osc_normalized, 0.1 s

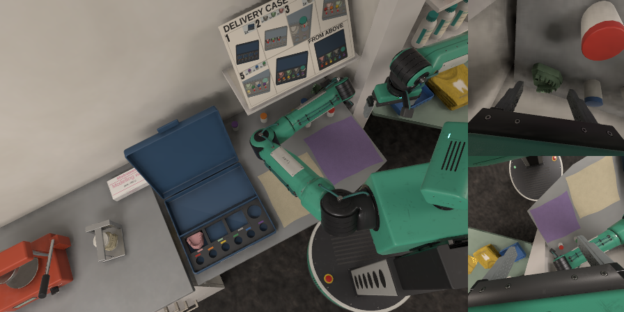R 344 46 420, 0 0 -100, 0 100 0, 110. L 680 127 48, 56 21 -80, -47 88 -9, 80. Base. Camera -110 453 1365, 39 7 -92, -15 -98 -14

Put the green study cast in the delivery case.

[0.000, 0.000, 0.000, 0.000, 0.000, 0.000, -1.00, 0.014, 0.005, -0.026, -0.009, 0.074, 0.006, -0.45, 0.000, 0.000, 0.000]
